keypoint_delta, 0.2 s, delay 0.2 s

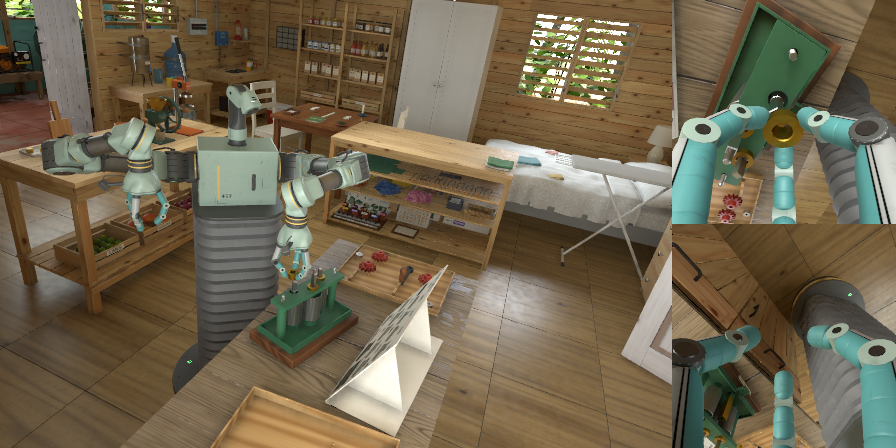R -465 582 1116, 0 100 0, 0 0 100, 46, tips 0 -31 147, 27 16 147, -27 15 146. L -51 680 1081, 0 100 0, -94 0 -33, 27, tips 0 21 146, 19 -11 146, -19 -11 146. Base. Camera 910, 5 43 90, 99 -10 0

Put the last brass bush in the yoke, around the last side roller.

R500500500500500496500500505t500500500i500500500m500501500 L506503500513501505486501496t500484493i480512489m518512490 B500500500
